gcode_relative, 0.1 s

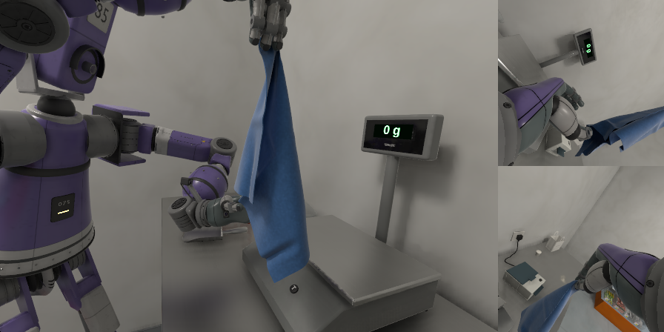R 608 -24 1397, 23 -15 -96, 80 -54 28, 0, tips 14 41 125, 18 52 126, 3 48 125, -12 47 122. L 553 73 1137, 71 -64 30, -67 -74 -1, 47, tips 15 -16 125, 21 -78 126, 4 -78 125, -13 -78 122. Camera 713 -319 1290, -40 90 -17, 91 41 4

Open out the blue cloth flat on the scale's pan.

T2 G91 G1 X4.6 Y-4.0 Z-1.6 A-2.0 B-2.0 C2.7 S39.3
T2 M100 (thumb) 0.1 -9.2 -1.0
T2 M100 (index) 0.0 5.0 0.0
T2 M100 (middle) 0.0 2.4 0.0
